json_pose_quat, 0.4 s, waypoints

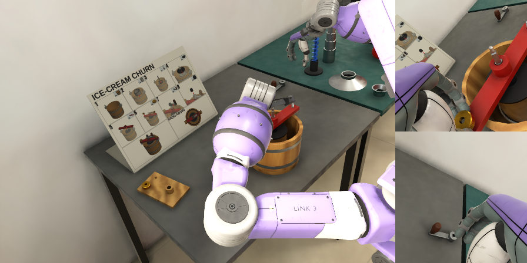R 661 -269 961, 0 0 -100, 97 -26 0, 47, tips 15 16 124, 24 77 125, 7 78 125, -10 40 66. L 517 142 943, 0 0 -100, -89 45 0, 19, tips 15 -30 123, 24 -64 125, 6 -63 123, -10 -44 55. Base. Camera -19 678 1557, 66 -44 -61, -64 -76 -14
{"right": {"position": [0.661, -0.269, 0.961], "rotation": [0.001, -0.794, -0.608, 0.001], "gripper": 0.047, "thumb": [0.015, 0.016, 0.124], "index": [0.024, 0.077, 0.125], "middle": [0.007, 0.078, 0.125], "ring": [-0.010, 0.040, 0.066]}, "left": {"position": [0.517, 0.142, 0.943], "rotation": [0.001, -0.526, 0.850, 0.002], "gripper": 0.019, "thumb": [0.015, -0.030, 0.123], "index": [0.024, -0.064, 0.125], "middle": [0.006, -0.063, 0.123], "ring": [-0.010, -0.044, 0.055]}, "base": [0.000, 0.000, 0.000]}

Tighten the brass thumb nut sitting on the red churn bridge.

{"left": {"position": [0.518, 0.142, 0.943], "rotation": [0.001, -0.354, 0.935, -0.002], "gripper": 0.004, "thumb": [0.016, -0.051, 0.116], "index": [0.022, -0.055, 0.122], "middle": [0.006, -0.056, 0.121], "ring": [-0.010, -0.044, 0.056]}}
